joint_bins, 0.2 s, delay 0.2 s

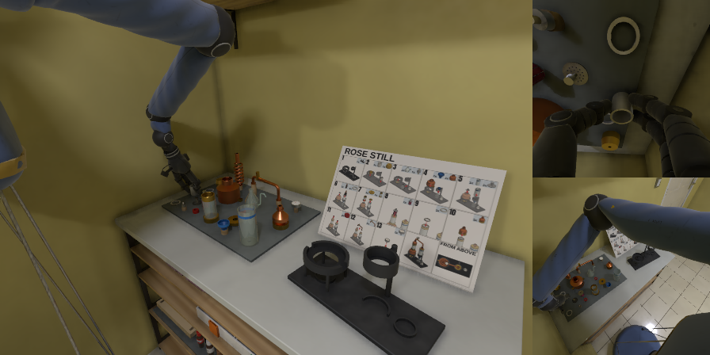R joints 83 -9 -123 83 -59 -24 93, 710 238 43, 34 0 -94, 0 100 0, 26, tips 0 -26 176, 15 20 178, -15 25 178. Torso joints 849. Base. Camera 102 -747 535, 68 62 -38, 65 -75 -5

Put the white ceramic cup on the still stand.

130 129 130 130 126 128 129 18 128 129 128 128 128 128 128 128 128 128 128 128 128
